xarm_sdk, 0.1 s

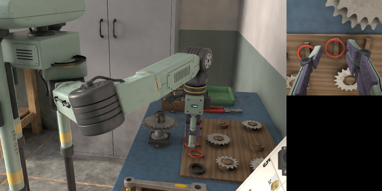R 614 73 33, 0 0 -100, -16 99 0, 49. Base. Camera 733 -738 459, -31 89 -34, 95 32 0
arm.set_servo_cartesian([613.9, 72.9, 33.3, -180.0, 0.1, -171.0])
arm.set_gripper_position(346)
base.move(0.0, 0.0, 0.0)

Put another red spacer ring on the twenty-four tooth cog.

arm.set_servo_cartesian([613.6, 73.9, 29.3, -180.0, 0.1, -171.0])
base.move(-0.1, -0.1, 0.0)
